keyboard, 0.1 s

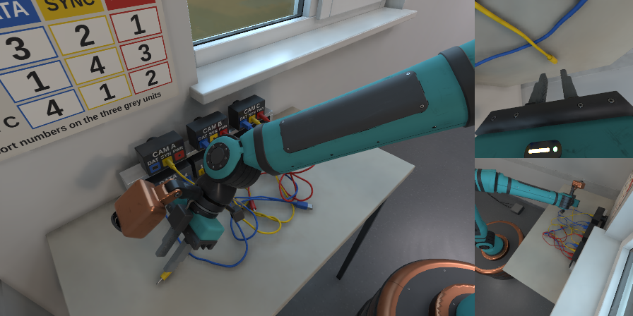R -145 456 233, -58 69 -43, 60 0 -80, 27. Camera 506, -2 66 75, 100 3 0

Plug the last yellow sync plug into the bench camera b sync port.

-
